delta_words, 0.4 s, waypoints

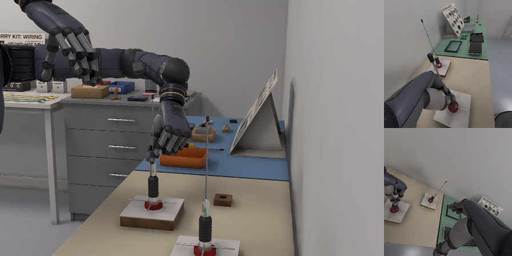R -223 101 836, 0 100 0, 89 0 -45, 96, tips 15 -12 123, 21 106 124, 4 106 125, -13 107 122, -28 104 102. L -84 304 989, -41 91 -11, -45 -9 89, 0, tips 21 -42 124, 17 -51 125, 7 -45 63, -10 -43 56, -22 -42 51. Camera 450, 0 23 97, 100 -1 0

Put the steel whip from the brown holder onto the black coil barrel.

R right 1 L right 4 down 3 away 1 tipaway 0t496483494i504519492m500500500r500500500l500500500
